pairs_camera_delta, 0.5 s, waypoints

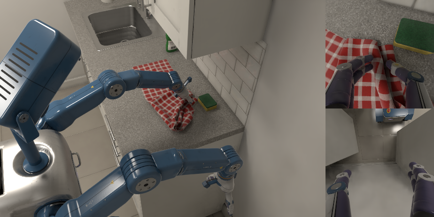R 220 329 1178, 1 69 72, -38 -66 65, 126, tips 0 -75 146, 12 74 147, -12 74 147. L 128 -54 1653, 33 32 89, 65 60 -46, 28, tips 0 23 145, 12 -22 147, -12 -23 147. Camera 2095, -2 -69 -72

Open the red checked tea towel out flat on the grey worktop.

R: position x=+0 y=+0 z=+0 rotation rx=+0.0 ry=+0.1 rz=-0.1 | L: position x=+0 y=+0 z=+0 rotation rx=+0.0 ry=+0.0 rz=+0.1 grip=-17 thumb thumb_x=+0 thumb_y=-9 thumb_z=+0 index index_x=+0 index_y=+9 index_z=+0 middle middle_x=+0 middle_y=+9 middle_z=+0
